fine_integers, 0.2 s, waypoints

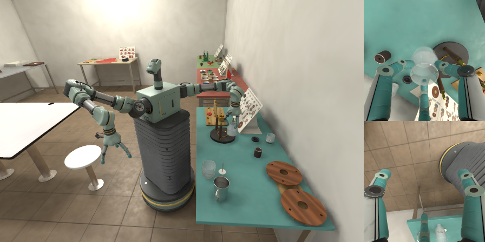R 173 -471 219, 0 0 -100, 0 100 0, 142, tips 0 -82 147, 71 41 147, -71 41 147. L 498 263 197, 1 0 -100, -89 -46 -1, 49, tips 0 32 146, 28 -16 146, -28 -17 146. Base. Camera 981 -751 867, -61 62 -50, 73 68 -4
17261,-47098,21905,-4,-31402,13,14210,0,-8183,14668,7071,4081,14674,-7074,4082,14672,49823,26343,19721,-26825,16286,-98,4883,0,3223,14574,2778,-1603,14581,-2847,-1657,14588,0,0,0

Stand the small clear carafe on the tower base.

17252,-47090,21896,-5,-31399,12,14210,0,-8180,14669,7068,4079,14675,-7068,4079,14675,46400,31077,22202,-26799,16278,-56,3409,0,1517,13968,581,-386,13673,-554,-265,13499,-2,-2,-1
